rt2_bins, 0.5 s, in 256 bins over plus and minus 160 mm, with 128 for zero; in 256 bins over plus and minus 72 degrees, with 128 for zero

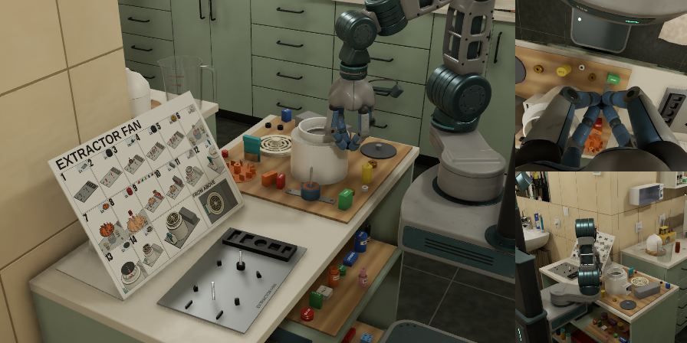R 327 57 165, 0 -1 -100, 55 83 -1, 12, tips 0 -14 157, 15 0 157, 0 17 157, -16 0 157. Base. Camera -175 1286 797, 46 -75 -47, -86 -51 -1

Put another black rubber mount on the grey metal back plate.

0 140 204 124 128 128 120 254 128 128 128 128 128 128 128 128 128 128 128 128 128 128 128
